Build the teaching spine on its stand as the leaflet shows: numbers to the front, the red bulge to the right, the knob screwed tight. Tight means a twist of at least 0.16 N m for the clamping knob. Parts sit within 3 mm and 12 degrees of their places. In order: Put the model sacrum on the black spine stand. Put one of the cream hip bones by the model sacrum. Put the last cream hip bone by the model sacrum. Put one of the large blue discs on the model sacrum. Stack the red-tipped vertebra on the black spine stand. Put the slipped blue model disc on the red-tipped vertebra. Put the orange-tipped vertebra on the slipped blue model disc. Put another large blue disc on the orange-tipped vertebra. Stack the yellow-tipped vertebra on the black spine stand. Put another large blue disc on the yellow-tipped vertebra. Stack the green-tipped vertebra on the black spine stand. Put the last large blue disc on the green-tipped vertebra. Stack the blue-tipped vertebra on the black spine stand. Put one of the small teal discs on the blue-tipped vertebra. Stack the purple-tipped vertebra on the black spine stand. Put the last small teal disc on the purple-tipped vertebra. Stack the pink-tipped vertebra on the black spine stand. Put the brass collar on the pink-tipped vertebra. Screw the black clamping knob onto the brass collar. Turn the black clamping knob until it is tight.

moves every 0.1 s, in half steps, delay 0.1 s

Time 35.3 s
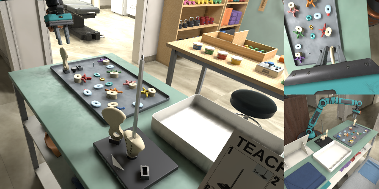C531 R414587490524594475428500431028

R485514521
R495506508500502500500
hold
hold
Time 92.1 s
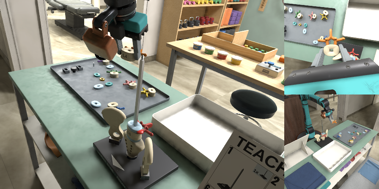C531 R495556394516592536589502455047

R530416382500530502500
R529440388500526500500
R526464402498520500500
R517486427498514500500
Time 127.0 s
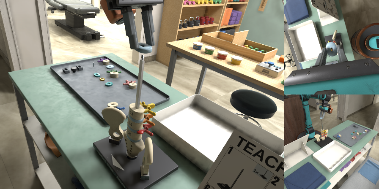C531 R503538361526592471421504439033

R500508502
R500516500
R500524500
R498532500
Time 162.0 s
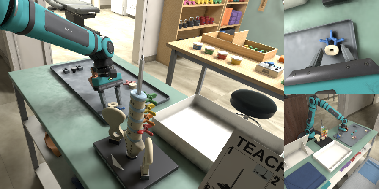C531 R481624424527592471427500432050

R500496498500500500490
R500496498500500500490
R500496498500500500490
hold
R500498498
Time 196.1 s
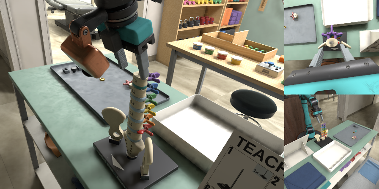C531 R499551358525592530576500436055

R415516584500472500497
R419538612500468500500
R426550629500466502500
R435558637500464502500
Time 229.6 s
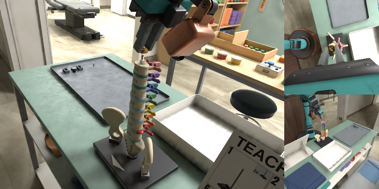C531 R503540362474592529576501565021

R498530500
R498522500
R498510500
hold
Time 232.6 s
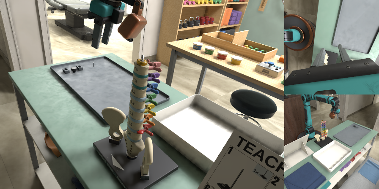C531 R470556409479597508537501593043

R424564621499470492500
R426566623499470492500
R426568623499470492503
R428570623501470490500
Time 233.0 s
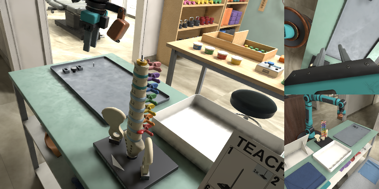C531 R457568430483598503520501598043

R430570621501470490500
R432570621501470492500
R432572621501470492500
R434576623501470492500
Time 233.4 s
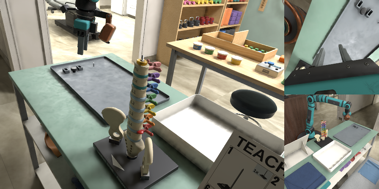C531 R445580452489599499502501600046

R434576621503470492500
R436578620503470492500
R438580618503470492503
R439584614503470492500
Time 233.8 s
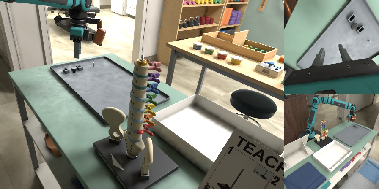C531 R433593473494600498484501599046

R445588608504472494500
R452584591504476494500
R465574572504482496500
R477554548504488498500
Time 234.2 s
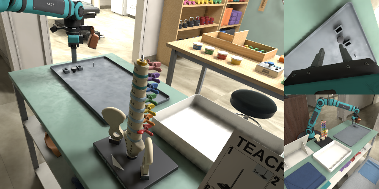C531 R423608492499600498467501594049

R486536527
R493518512
R498506502
hold
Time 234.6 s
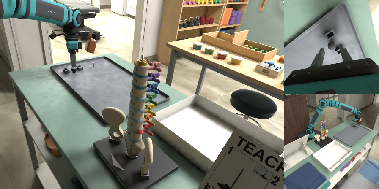C531 R420616498500600499462500592049

hold
hold
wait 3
R502496496
hold
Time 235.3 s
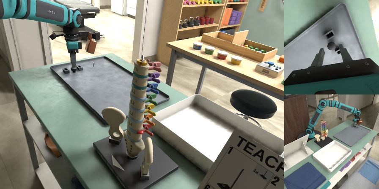C531 R420617499500600500462500593049

hold
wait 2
R500504498500498498500
R500512498
R500526498
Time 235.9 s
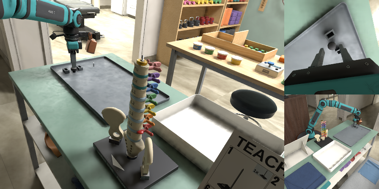C531 R420617498500600500462500592049

R502534498
R502532498
R500522498
R500510498
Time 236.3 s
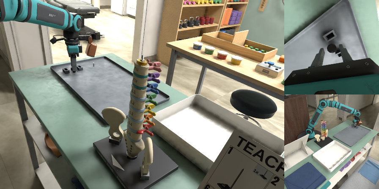C531 R421622498500600499461501592049

hold
hold
R500498496500500500460
R500496496500500500460
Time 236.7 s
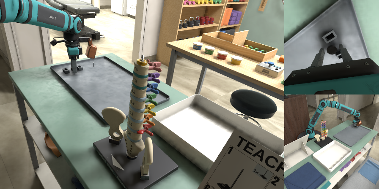C531 R421624498500600500461501592049

R500496498500500500460
R500496498
hold
hold
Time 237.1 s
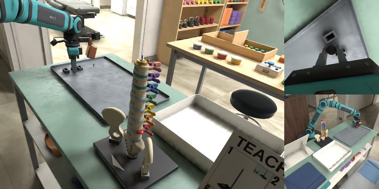C531 R421624498500600499461501592030

hold
R500488496502498500500
R502476494502496500500
R509454481500488500500
R520436465500480500500
R534416440500464500500
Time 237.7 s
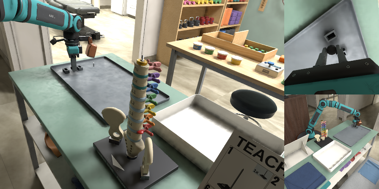C531 R421621497501600500459500591030

R547406419500450500500
R560404400500438500500
R567408387500430500500
R570414381500426500500
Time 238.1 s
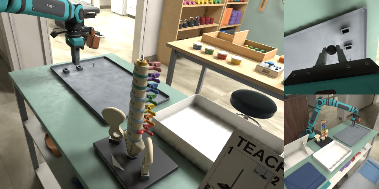C531 R428607486500600500437500577030

R572416379500424500500
R572418377498424500500
R572418377498424500500
R572418377498422500500
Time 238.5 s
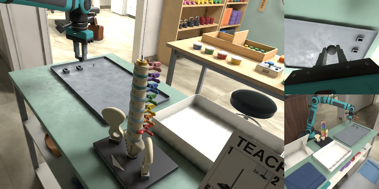C531 R440592465500600501409500542030

R574418377500422500500
R574420377500422500500
R574420377500422498500
R572420377498422498500
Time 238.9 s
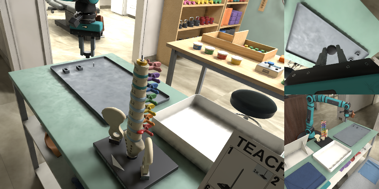C531 R453579444500600501400500497030

R572418377498422498500
R574418377498424500500
R574420377498424500500
R574420377498424500500
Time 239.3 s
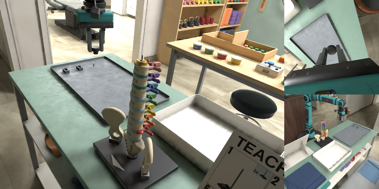C531 R465565424500600501412500452030

R574422377498422500500
R574422375500424500500
R574424375500424498500
R574426373498426498500
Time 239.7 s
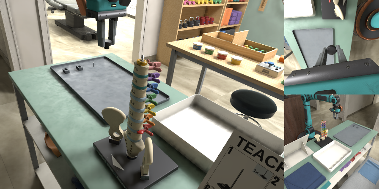C531 R478552403499600501443500418030

R576430373498426498500
R578440373498430498500
R576450375498434500500
R569466387498446498500
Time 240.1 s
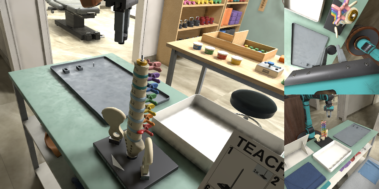C531 R491541381499600501483501401030

R558480404498458498500
R542492431498474498500
R525498456
R513500479498496500500
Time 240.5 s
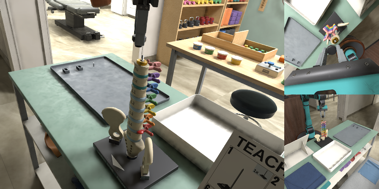C531 R502536364500600501512501401030

hold
hold
hold
hold
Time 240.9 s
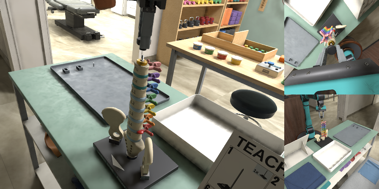C531 R503537361499600500513500401030

hold
R498500500
R496500500
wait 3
R498498500500498500500
R498500500
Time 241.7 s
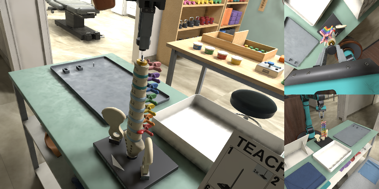C531 R503537361499600500513500401030

R500504500
R500510500500498498500
R500516500
R498522500
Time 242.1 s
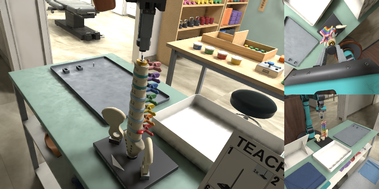C531 R503538362499600500514500401030

R498520500
R498514500
R498512500
R496506500
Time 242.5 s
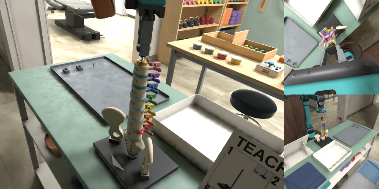C531 R504541361501600500515500401030

hold
hold
R496500500502544502504
R496500500502590500500
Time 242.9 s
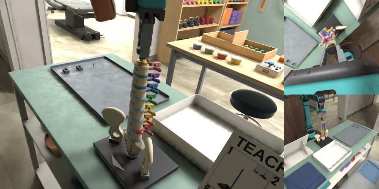C531 R504542361500600499514499401030

R496500500502626500500
R496498500502636500500
R496498500502636500500
R496498500502636498500
